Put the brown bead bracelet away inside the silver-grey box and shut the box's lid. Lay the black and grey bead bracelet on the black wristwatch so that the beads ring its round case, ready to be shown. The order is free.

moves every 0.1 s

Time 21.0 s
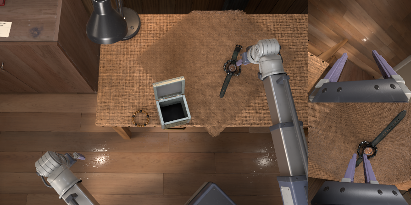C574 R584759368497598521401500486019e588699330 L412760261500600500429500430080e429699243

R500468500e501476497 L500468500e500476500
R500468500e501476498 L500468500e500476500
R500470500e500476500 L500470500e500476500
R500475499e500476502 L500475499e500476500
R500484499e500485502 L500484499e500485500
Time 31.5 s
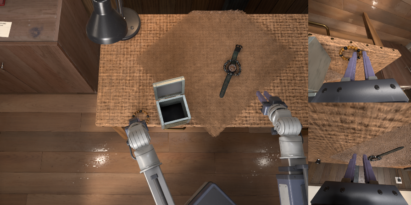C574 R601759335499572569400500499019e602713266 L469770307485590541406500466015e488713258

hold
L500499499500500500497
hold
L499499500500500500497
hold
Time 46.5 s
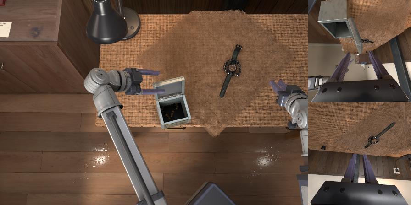C574 R601725335499572569400500499019e602680266 L497718332577560519476500597059e460680298

R500512499e500513500 L499512499e500513500
R500521500e500521501 L500521499e500521501
R500525500e500524502 L500526499e501524501
R500526499e500524501 L500526499e501524501
R500522499e500524499 L500522499e499524501
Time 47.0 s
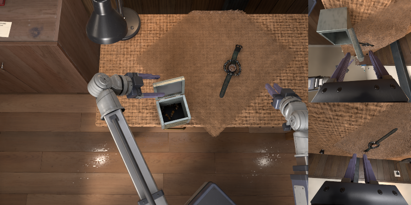C574 R601736335499572569400500499019e602689267 L497729332577561519476500597059e460689297

R500514499e500516499 L500514499e499516501
hold
hold
hold
hold
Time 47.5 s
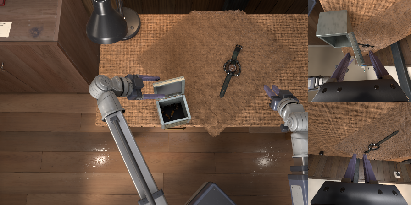C574 R601739335499572569400500499019e602693266 L497731332577560519476500597059e460693297

L501495497504503499500
L503492494508506498500
L504492489512508499500
L505494484514509501500
L506495480515510502500
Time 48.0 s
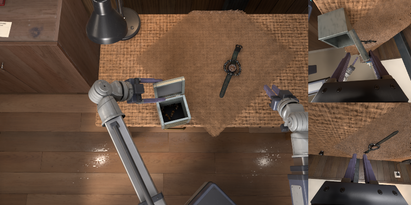C574 R601739335499572569400500499019e602693266 L499729328580557520487483598059e460693293

L506496479516511503500
L505498479516512504500
L505500480515511505500
L505503481514511506500
L504505482514511507500
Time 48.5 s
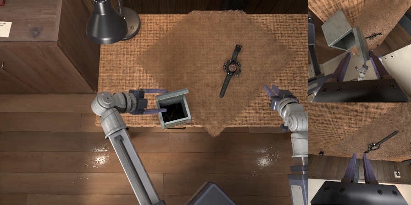C574 R601739335499572569400500499019e602693266 L502730318579558520508458591059e463693284

L504506484514511508500
L503506486514511508500
L503506487514512508500
L503506488513512507500
L503506489513512508500
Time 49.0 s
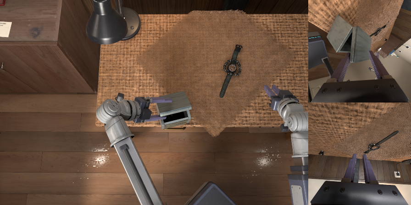C574 R601739335499572569400500499019e602693266 L503733311575563519531441574059e467693278

L502506490513512508500
L501507491512512508500
L500506491511511507500
L499506492509509507500
L499506493507508506500
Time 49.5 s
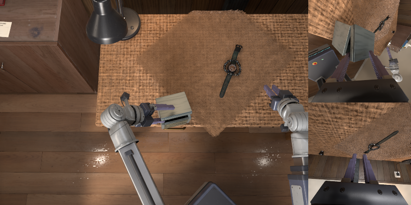C574 R601739335499572569400500499019e602693266 L504737307570569518551434555059e471693274

L499506495505506506500
L499505497503504505500
L498505497501502504500
L498504498501502504500
L498504499500501503500
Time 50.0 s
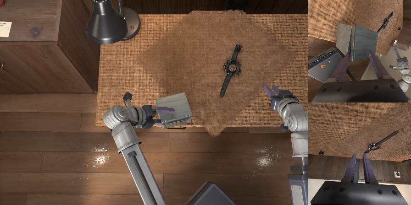C574 R601739335499572569400500499019e602693266 L503740306566574516560436548059e473693273

L498503499500500503500
L497503499499500502500
L497502499499500502500
L497502499499500502500
L497502499500500502500
